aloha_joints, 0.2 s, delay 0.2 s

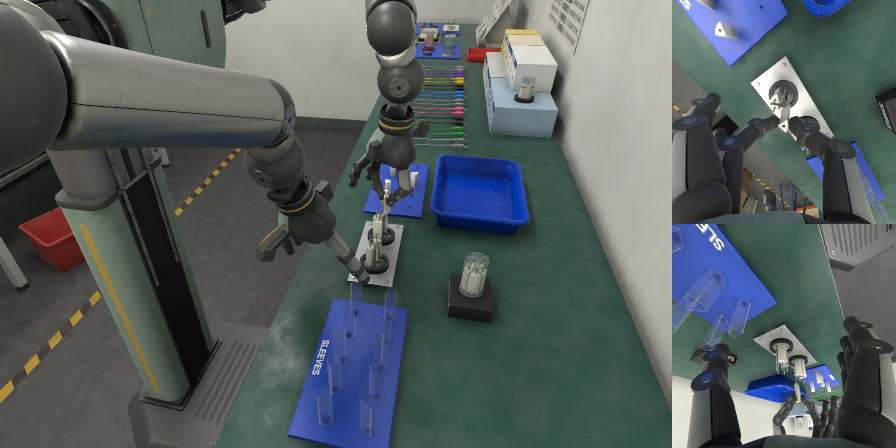R joints 108 52 -125 137 -47 -13 15, 398 -133 104, 17 33 -93, -89 46 0, 126, tips 0 -75 145, 23 74 147, 0 74 147, -23 74 147. L joints 109 11 -118 102 -67 18 -41, 472 49 122, -7 7 -100, 78 -62 -10, 7, tips 0 13 144, 23 -77 145, 0 -12 146, -23 -78 145. Torso joints 730. Base. Camera 560 -671 568, -21 79 -58, 97 24 -3
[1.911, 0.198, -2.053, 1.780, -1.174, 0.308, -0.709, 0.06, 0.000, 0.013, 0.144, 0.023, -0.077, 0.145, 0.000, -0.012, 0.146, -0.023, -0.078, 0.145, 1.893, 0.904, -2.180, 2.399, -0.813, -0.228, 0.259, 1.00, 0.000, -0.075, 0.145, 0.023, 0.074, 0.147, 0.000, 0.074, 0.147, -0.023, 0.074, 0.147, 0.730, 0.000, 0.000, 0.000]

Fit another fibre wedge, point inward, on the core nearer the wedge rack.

[1.896, 0.193, -2.060, 1.773, -1.167, 0.294, -0.709, 0.00, 0.000, 0.009, 0.142, 0.023, -0.078, 0.145, 0.000, -0.005, 0.143, -0.023, -0.078, 0.145, 1.893, 0.904, -2.180, 2.399, -0.813, -0.228, 0.259, 1.00, 0.000, -0.075, 0.145, 0.023, 0.074, 0.147, 0.000, 0.074, 0.147, -0.023, 0.074, 0.147, 0.730, 0.000, 0.000, 0.000]
